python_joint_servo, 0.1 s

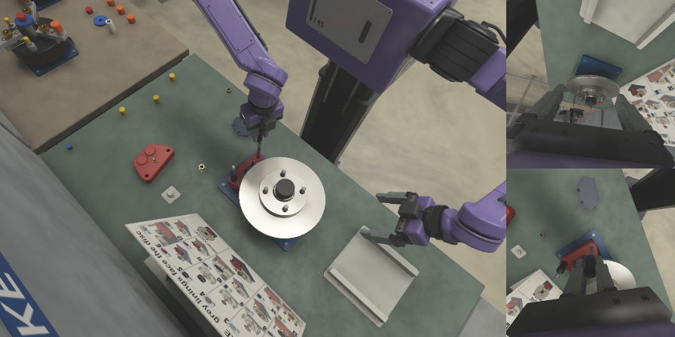R joints 112 16 62 111 -55 -74 37, 385 -2 184, 0 -1 -100, -94 33 0, 22. L joints 123 117 51 123 -44 -88 -44, 354 352 198, 16 -62 -77, 97 25 0, 94. Torso joints 847. Base. Camera 735 280 888, -34 -28 -90, -71 70 5
right.servo_j([1.963, 0.278, 1.077, 1.945, -0.958, -1.299, 0.643])
right.gripper.move(0.022)
left.servo_j([2.143, 2.046, 0.887, 2.145, -0.771, -1.537, -0.775])
left.gripper.move(0.094)
torso.move(0.847)
base.move(0.000, 0.000, 0.000)

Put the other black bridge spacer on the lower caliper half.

right.servo_j([1.954, 0.255, 1.080, 1.926, -0.965, -1.289, 0.646])
right.gripper.move(0.016)
left.servo_j([2.143, 2.047, 0.887, 2.146, -0.770, -1.538, -0.776])
